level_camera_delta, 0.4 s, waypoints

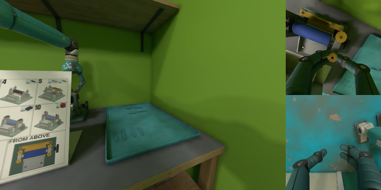R 99 700 -466, 0 100 0, -41 0 91, 33, tips 0 -26 146, 12 24 147, -12 24 147. L -386 70 536, -3 100 -2, 75 4 66, 13, tips 0 16 144, 12 -14 145, -12 -15 145. Base. Head 46 11. Camera 1046, 0 19 98, 100 0 0

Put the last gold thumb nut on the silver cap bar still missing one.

R500500500500500500501t500500500i500500500m500500500 L501500499500601501487t500475487i500520491m500521491 B500500500 E500500
